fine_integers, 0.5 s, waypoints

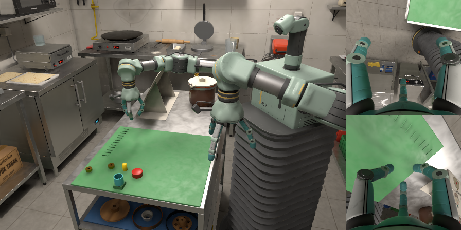R 623 -383 145, -2 0 -100, -45 -89 1, 48, tips 0 -32 147, 28 16 146, -28 16 147. L 491 237 302, 0 0 -100, 0 -100 0, 142, tips 0 82 147, 71 -41 147, -71 -41 147. Base. Camera 905 842 779, -33 -82 -46, -92 39 -3
62340,-38251,14517,30460,-7332,-264,4809,0,-3194,14665,2796,1575,14635,-2774,1616,14674,49101,23669,30233,31409,-9,5,14210,0,8198,14658,7107,-4105,14654,-7107,-4107,14653,0,0,0

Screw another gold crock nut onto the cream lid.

63855,-38347,9748,31383,-1179,-74,4790,0,-3201,14663,2805,1578,14630,-2784,1615,14668,49038,23609,30277,31408,-9,14,14210,0,8201,14656,7109,-4106,14653,-7108,-4107,14653,0,0,-1
